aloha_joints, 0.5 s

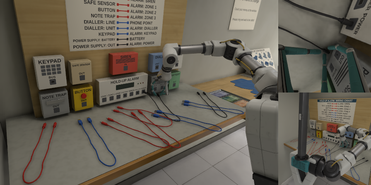R joints 128 33 -112 86 -89 78 -105, 712 -150 11, 31 -14 -94, 86 -39 34, 26, tips 0 -19 167, 17 10 199, -18 9 200. Torso joints 174. Base. Camera -26 717 495, 67 -63 -39, -67 -74 5
[2.234, 0.581, -1.952, 1.502, -1.555, 1.366, -1.828, 0.15, 0.000, -0.019, 0.167, 0.017, 0.010, 0.199, -0.018, 0.009, 0.200, 0.174, 0.000, 0.000, 0.000]

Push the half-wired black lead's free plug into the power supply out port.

[2.234, 0.581, -1.952, 1.501, -1.556, 1.365, -1.830, 0.08, 0.000, -0.019, 0.167, 0.008, 0.005, 0.199, -0.007, 0.004, 0.199, 0.174, 0.000, 0.000, 0.000]
